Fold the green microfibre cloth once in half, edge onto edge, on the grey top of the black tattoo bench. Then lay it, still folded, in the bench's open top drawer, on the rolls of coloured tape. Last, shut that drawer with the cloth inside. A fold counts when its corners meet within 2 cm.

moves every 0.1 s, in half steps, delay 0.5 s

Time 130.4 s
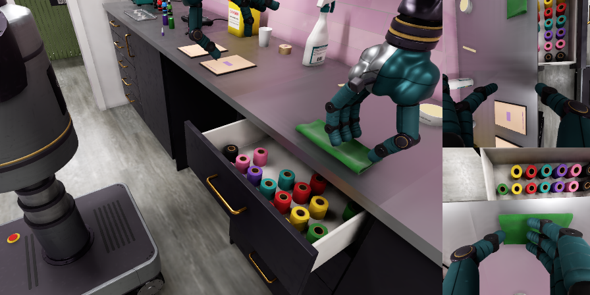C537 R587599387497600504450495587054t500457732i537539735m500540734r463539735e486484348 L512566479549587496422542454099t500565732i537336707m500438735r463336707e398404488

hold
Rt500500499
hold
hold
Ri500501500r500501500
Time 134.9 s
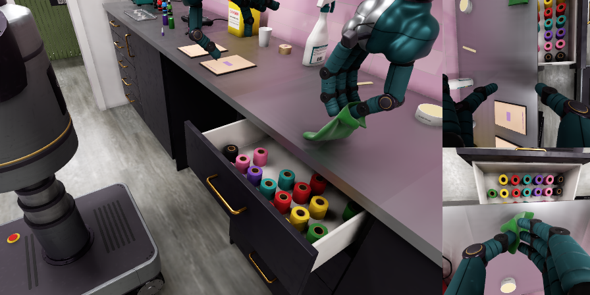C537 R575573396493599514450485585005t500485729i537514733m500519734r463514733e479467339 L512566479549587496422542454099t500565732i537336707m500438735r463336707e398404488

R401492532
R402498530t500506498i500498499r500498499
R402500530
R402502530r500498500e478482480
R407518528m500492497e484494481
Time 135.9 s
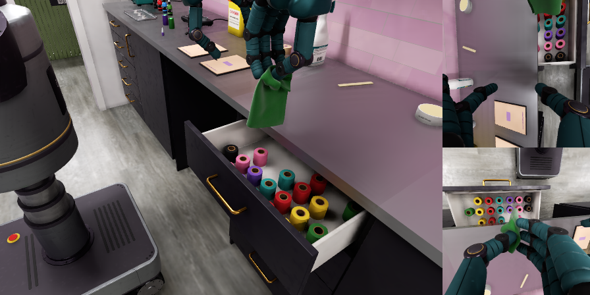C537 R532563413492598516450482585004t500486730i537511732m500519735r463511733e462443327 L512566479549587496422542454099t500565732i537336707m500438735r463336707e398404488

R494578500e527560496
R496566500
R497542501i500499500r500499500
R497516501
R497498501
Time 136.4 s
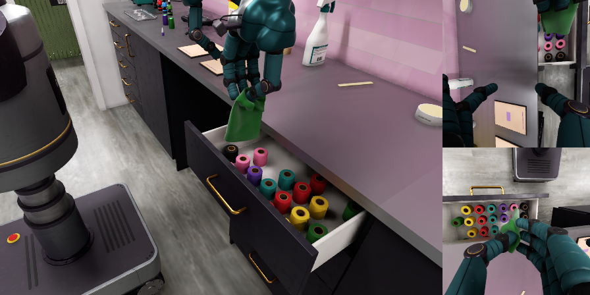C537 R521584417490598516450481584004t500486730i537511733m500519735r463510733e464450326 L512567479549587496422542454099t500565732i537336707m500438735r463336707e398404488

hold
hold
hold
hold
hold
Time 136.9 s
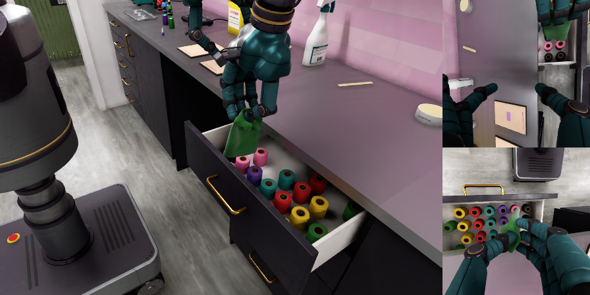C537 R521594417490598517450480584004t500486730i537510733m500519735r463510733e467456325 L512566479549587496422542454099t500565732i537336707m500438735r463336707e398404488

hold
hold
hold
hold
hold
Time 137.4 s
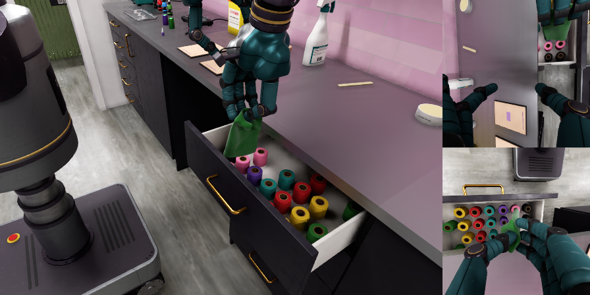C537 R521594417490598517450480584004t500486730i537510733m500519735r463510733e467456325 L512566479549587496422542454099t500565732i537336707m500438735r463336707e398404488

hold
hold
hold
hold
hold
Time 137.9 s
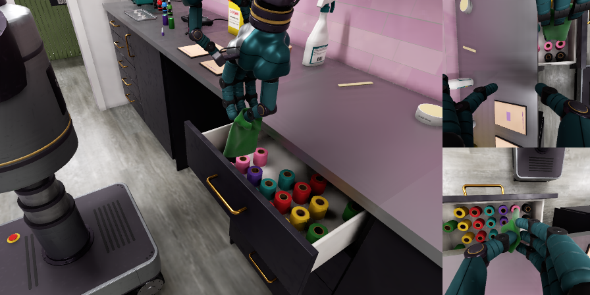C537 R521594417490598517450480584004t500486730i537510733m500519735r463510733e467456325 L512566479549587496422542454099t500565732i537336707m500438735r463336707e398404488

hold
hold
hold
hold
hold
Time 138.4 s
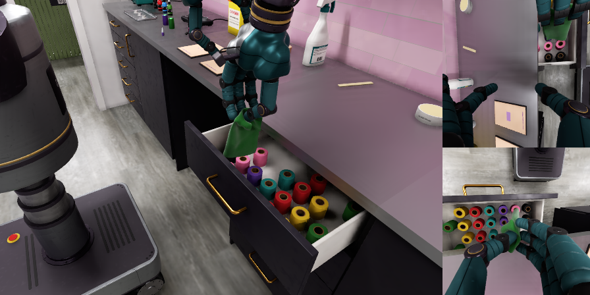C537 R521594417490598517450480584004t500486730i537510733m500519735r463510733e467456325 L512566479549587496422542454099t500565732i537336707m500438735r463336707e398404488

hold
hold
hold
hold
R498524499
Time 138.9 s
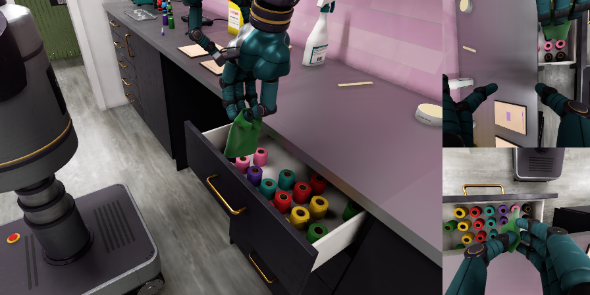C537 R521594417490598517450480584004t500486730i537510733m500519735r463510733e467456325 L512566479549587496422542454099t500565732i537336707m500438735r463336707e398404488

R499552497
R502570490e520556499
R510568480499502497500e518556498
R514564471498502495500i500499500
R518560466494500493500
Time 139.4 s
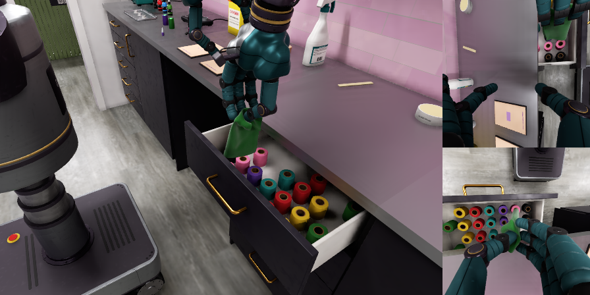C537 R521595417490598517450480584004t500486730i537510733m500519735r463510733e468457326 L512566479549587496422542454099t500565732i537336707m500438735r463336707e398404488

R522556461494500493500t500506498
R522554461494500493500
R520548461m500490497e506534496
R518540464497500497500t500507497r500499500e505538493
R518536464e503536493
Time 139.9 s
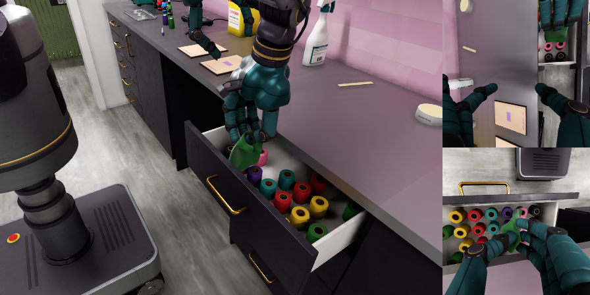C537 R524614411491598515450482585004t500486730i537510733m500519735r463510733e472468325 L512566479549587496422542454099t500565732i537336707m500438735r463336707e398404488

R519536462i500499500e504536495
R519536462e501538492
R520534465
R517530468
R516524472
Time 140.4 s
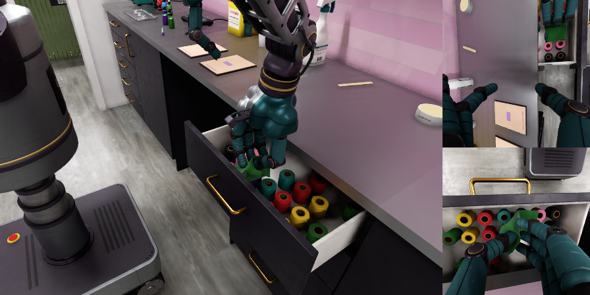C537 R530627401492599513449485585004t500486730i537510733m500519736r463509733e473477324 L512566479549587496422542454099t500565732i537336707m500438735r463336707e398404488

R509516482
R504508489
R504500489t500501499i500504501m500495498r500504501
R508494486t500498500i500505501m500496498r500505501
R509492482t500489502i500512502m500503499r500512502
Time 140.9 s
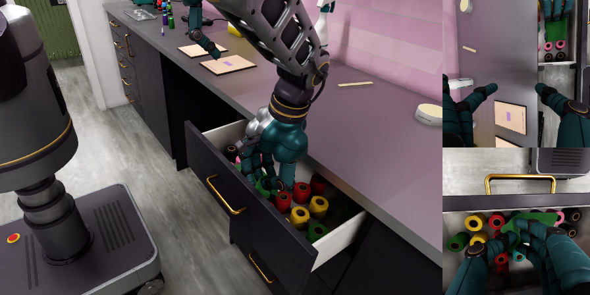C537 R535636393492599513449485585004t500486730i537509733m500519736r463509733e473484322 L512566479549587496422542454099t500565732i537336707m500438735r463336707e398404488

R509492482t500494501i500505501m500499499r500506501
R507488483t500490501i500508500m500505499r500508500
R506482485t500497500i500503500m500502500r500503500
R504470489t500493500i500508500m500507500r500507500e496498494
R503456493t500490500i500511500m500511500r500511500
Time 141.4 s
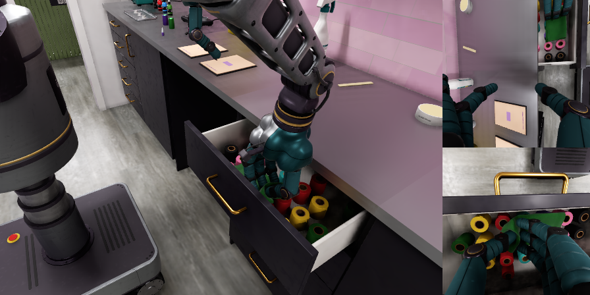C537 R537638389493599512450486585008t500482731i537515734m500519735r463515734e472486321 L512566479549587496422542454099t500565732i537336707m500438735r463336707e398404488

R501440496t500485500i500515500m500515500r500515500
R501426496t500498500i500501500m500501500r500501500
R500412496t500497500i500502500m500502500r500502500e487454495
R497402492t500497500i500503500m500503500r500503500e482450491
R491396490t500494500i500507500m500507500r500507500e477446489
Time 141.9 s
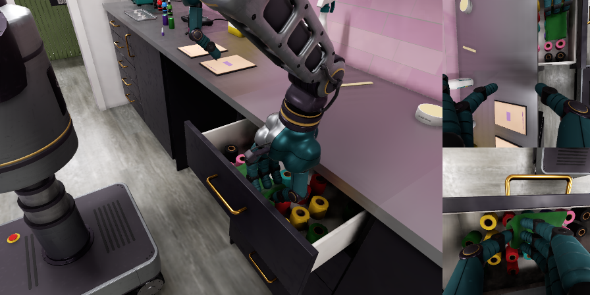C537 R540634385493599512450486585022t500473732i537524734m500524734r463524735e471484320 L512567479549587496422542454099t500565732i537336707m500438735r463336707e398404488

R485396488t500495500i500505500m500505500e474444490
R478414485e476454490
R477434487e480464492
R484464491e491488494
hold
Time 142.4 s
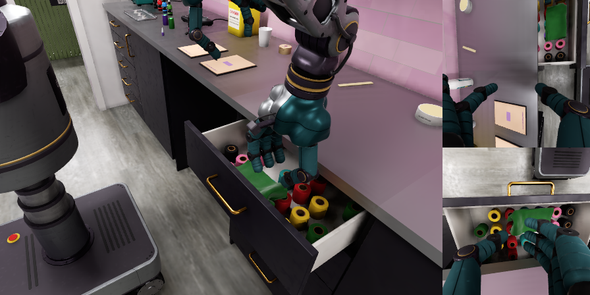C537 R540613384494599512449487585042t500463732i537534734m500534734r463534735e467471317 L512566479549587496422542454099t500565732i537336707m500438735r463336707e398404488

hold
hold
R473494493507514499500t500503500i500497500m500497500r500497500
R445490487514526497500t500505500i500495500m500495500r500495500
R429488478517532496500t500505500r500495500
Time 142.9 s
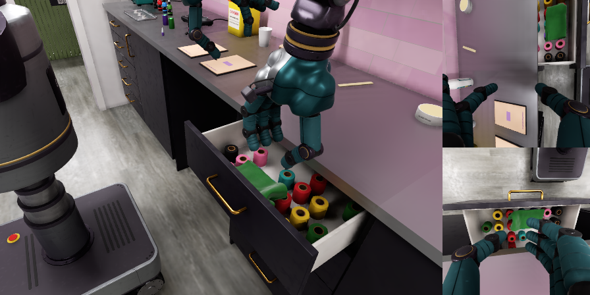C537 R536597381494599512449487585050t500460732i537538734m500538735r463538735e459457315 L512566479549587496422542454099t500565732i537336707m500438735r463336707e398404488

R430488481519532495500t500505500i500495500m500495500r500495500 L496494500
R432490482519532497500t500505500i500495500m500495500r500495500e423480444
R432492482520532497500t500505500i500495500m500495500r500495500
R431492483520532497500t500505500i500495500m500495500r500495500
R432492482520532497500t500505500i500495500m500495500r500495500 L496496500
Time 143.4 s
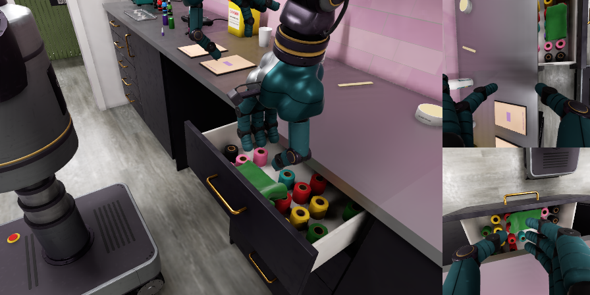C537 R530597379497598518459482590043t500463732i537534734m500535734r463534735e455455311 L512567479549587496422542454099t500565732i537336707m500438735r463336707e398404488

R431494483520532499500t500505500i500495500m500495500r500495500
R433498484520532499500t500505500i500495500m500495500r500495500
R439504486520532497500t500505500i500495500m500495500r500495500
R443508486520532497500t500505500i500495500m500495500r500495500
R449514488520532497500t500505500i500495500m500495500r500495500
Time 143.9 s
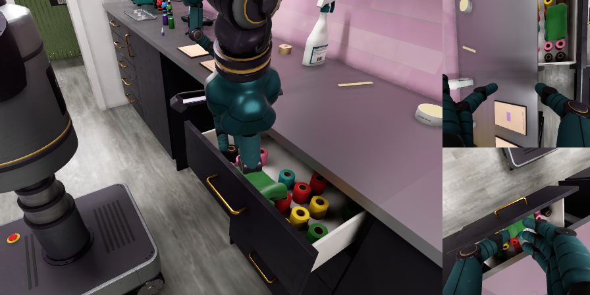C537 R512595375511594533488468594027t500471732i537526734m500527734r463526735e430443298 L512566479549587496422542454099t500565732i537336707m500438735r463336707e398404488

R454522490519530497500t500505500i500495500m500495500r500495500
R457530494519530497500t500505500i500495500m500495500r500495500
R461538495519532497500t500505500i500495500m500495500r500495500
R465546497518532498500t500505500i500495500m500495500r500495500
R471552497516532498500t500505500i500495500m500495500r500495500
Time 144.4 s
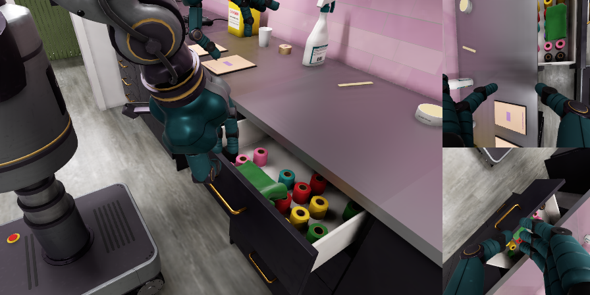C537 R499596372524587542512454588014t500477732i537520735m500520735r463519735e416439293 L512566479549587496422542454099t500565732i537336707m500438735r463336707e398404488

R479560498516532498500t500501500i500499500m500499500r500499500
R482566502517532496500t500503499i500498499m500498499r500498499
R485570500516532498500t500507497i500497498m500496498r500496498
R487572501516532498500t500510496i500495498m500494498r500494498
R490572504514532497500t500508497i500497499m500495498r500497499
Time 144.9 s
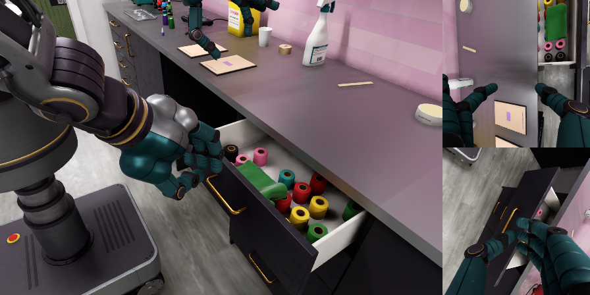C537 R490607371541578547535439571000t500485732i537511735m500512735r463511735e409448286 L512566479549587496422542454099t500565732i537336707m500438735r463336707e398404488

R489570506514530497500t500501500i500501501m500497500r500501501
R498560510512526498500m500498499r500503501
R508550512509520499500r500502501
R517536516504512500500t500501499m500497499
R520526514502508501500
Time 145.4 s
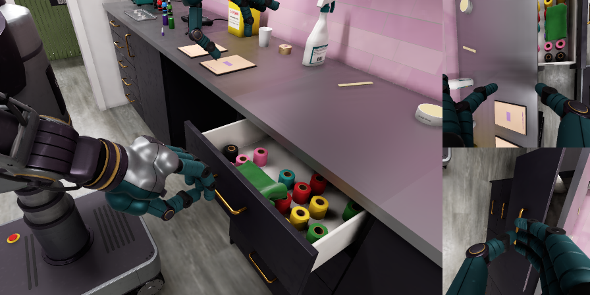C537 R488624371556569545549428550000t500488731i537507733m500512735r463506733e409468278 L512566479549587496422542454099t500565732i537336707m500438735r463336707e398404488

R512512509
hold
hold
hold
hold
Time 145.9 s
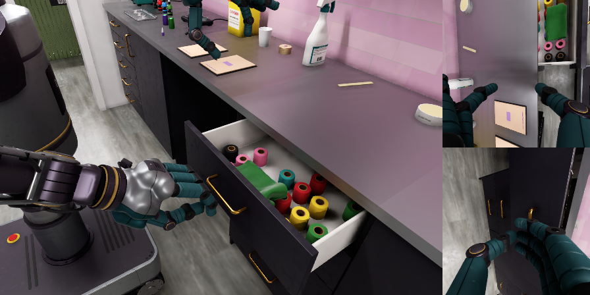C537 R491638374566564540555423532000t500487731i537509734m500512735r463508734e409496275 L512566479549587496422542454099t500565732i537336707m500438735r463336707e398404488

hold
R499498502
R501498503
hold
Rt500502499m500497499
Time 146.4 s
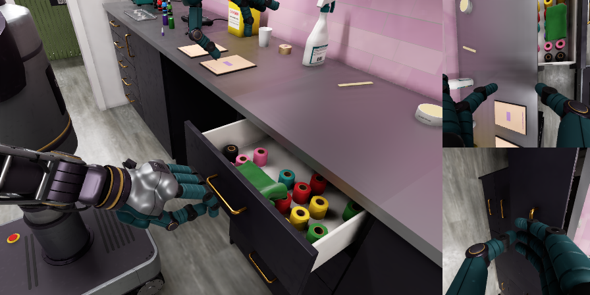C537 R491639374566564539556423532000t500487731i537509734m500512735r463508734e410496275 L512566479549587496422542454099t500565732i537336707m500438735r463336707e398404488

hold
hold
R508494507
R520494514e522508509
R530494521e532510513
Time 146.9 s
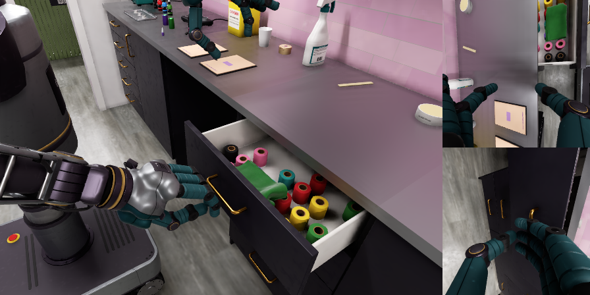C537 R492639375566564539556423533000t500487731i537509734m500512735r463508734e411496275 L512566479549587496422542454099t500565732i537336707m500438735r463336707e398404488

R532496521
R541494527499500497500m500499500
R553494534t500502499
R564494540
R570494545t500502499
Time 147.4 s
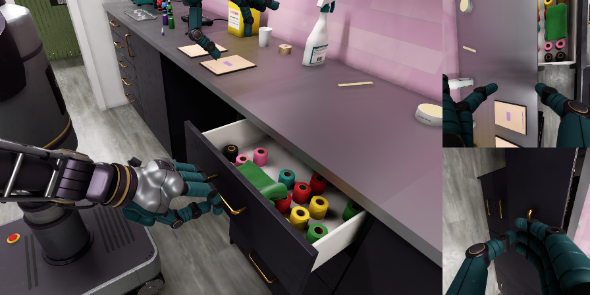C537 R496639377566564539556423532000t500486731i537509734m500510734r463508734e414497276 L512567479549587496422542454099t500565732i537336707m500438735r463336707e398404488

R574494547m500501500e574506540
R574494547t500502499
R573494544
R571494543
R567494542
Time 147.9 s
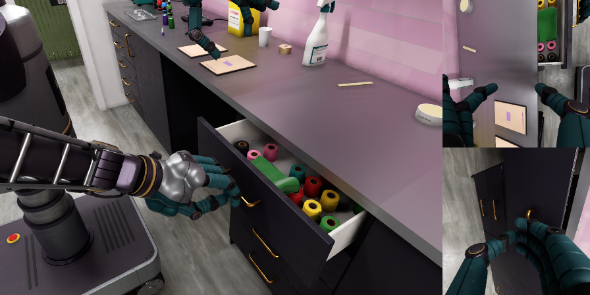C537 R509639385566564539555423532000t500486732i537508734m500510734r463508734e429499283 L512566479549587496422542454099t500565732i537336707m500438735r463336707e398405488

R559494536t500501499e551504540
R545494529e539500531
R531494519e526502521
R515494510
R505494504
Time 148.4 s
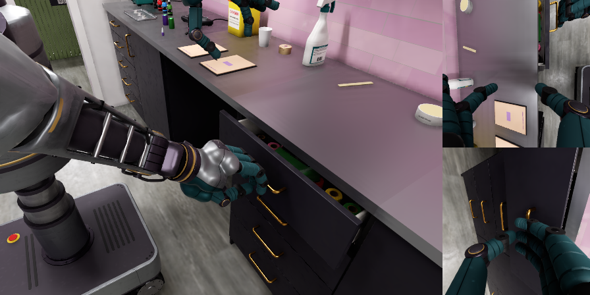C537 R526639395566564540555423532000t500486731i537508734m500510734r463508734e442499291 L512566479549587496422542454099t500565732i537336707m500438735r463336707e398405488

hold
hold
hold
R497496501t500502500
R496496500
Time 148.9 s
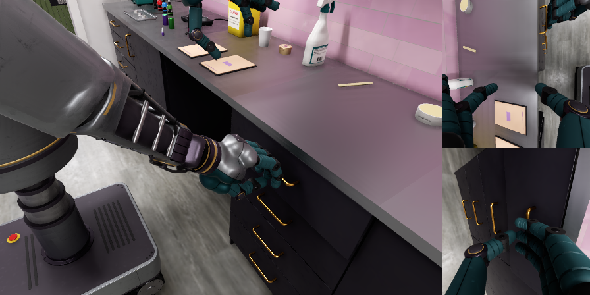C537 R535639400566564539555423533000t500485731i537509734m500511734r463508734e451499297 L512566479549587496422542454099t500565732i537336707m500438735r463336707e398404488

Rm500499500
hold
Rt500502499
Rm500498499
hold
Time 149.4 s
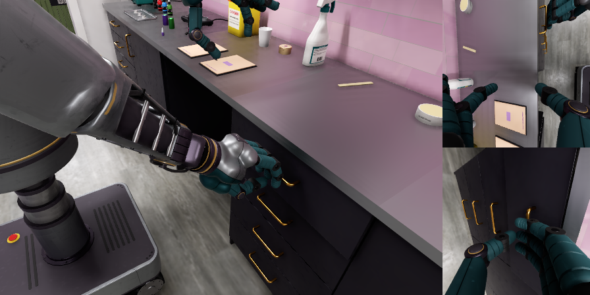C537 R535639400566564539555423533000t500486731i537509734m500511735r463508734e451499297 L512566479549587496422542454099t500565732i537336707m500438735r463336707e398405488

R501496503
R506496507
R508496507
R510496508
R509496506
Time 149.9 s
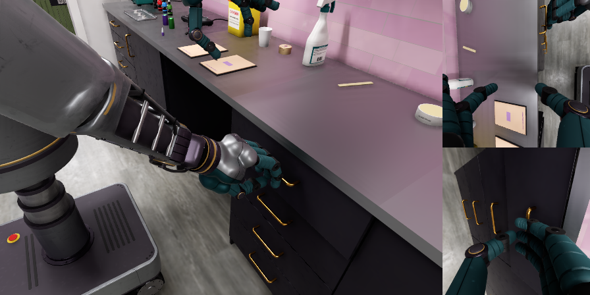C537 R535639400566564539555423533000t500486731i537509734m500512735r463508734e451499297 L512566479549587496422542454099t500565732i537336707m500438735r463336707e398405488

R509496506
R509496506
R508496507
R508494507
R510494508m500499500
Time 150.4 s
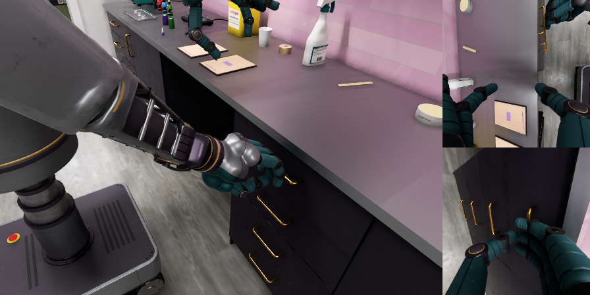C537 R537639401566564539555423533000t500486731i537509734m500512735r463508734e452500299 L512566479549587496422542454099t500565732i537336707m500438735r463336707e398404488

R497496501
Ri500501501
hold
R497496501
hold
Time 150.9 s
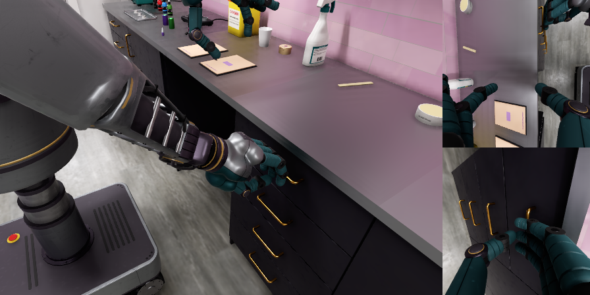C537 R539639402566564539555423532000t500485731i537507733m500509734r463508734e454499300 L512566479549587496422542454099t500565732i537336707m500438735r463336707e398404488

hold
R493494497
R484492491t500502499m500500499
R467490480t500498500i500504500m500503500r500504500
R451488472
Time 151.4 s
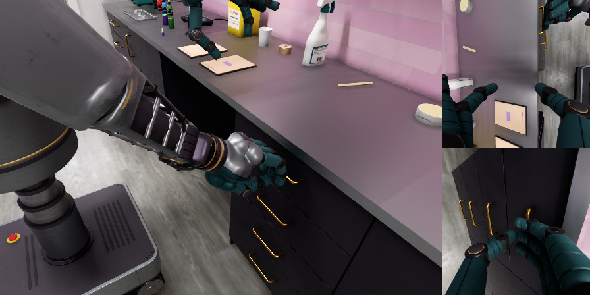C537 R538639402566564539555423532000t500485731i537508734m500510734r463508734e454500300 L512566479549587496422542454099t500565732i537336707m500438735r463336707e398405488

R434486461t500491500i500510500m500508500r500510500e452492459
R423484454t500496500i500505500m500504500r500505500e438492451
R418484452t500492500i500508500m500507500r500508500e428494448
R425484457t500490500i500511500m500510500r500511500
R442488466t500485500i500515500m500515500r500515500
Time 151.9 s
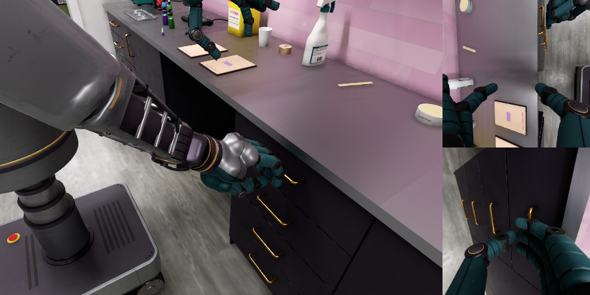C537 R533638399566564539555423533000t500485731i537511734m500513735r463511734e450497297 L512567479549587496422542454099t500565732i537336707m500438735r463336707e398404488

R461492478t500483500i500517500m500517500r500517500
R478496489t500482500i500518500m500517500r500518500
Rm500512500
hold
hold
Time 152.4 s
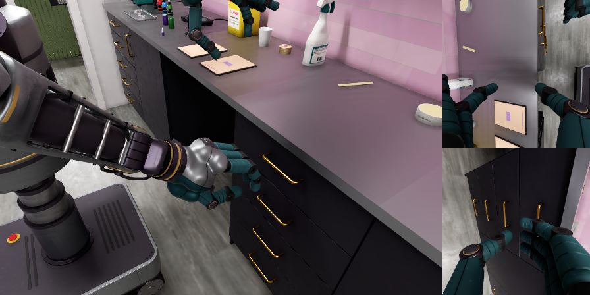C537 R516635389566564539555423533022t500474731i537523734m500524734r463523734e437494288 L512566479549587496422542454099t500565732i537336707m500438735r463336707e398405488

hold
hold
R497496501
hold
hold
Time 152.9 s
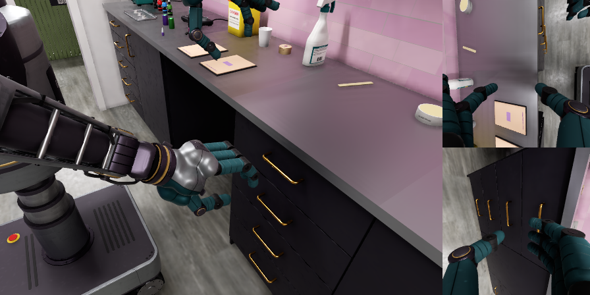C537 R512634386566564539555423533061t500454731i537544734m500544735r463544734e432494285 L512567479549587496422542454099t500565732i537336707m500438735r463336707e398405488

hold
hold
hold
hold
hold
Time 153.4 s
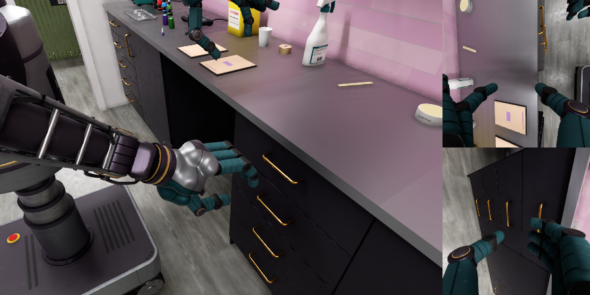C537 R512634387566564539555423533062t500453731i537544734m500544735r463544734e432494285 L512566479549587496422542454099t500565732i537336707m500438735r463336707e398405488

hold
hold
hold
hold
hold
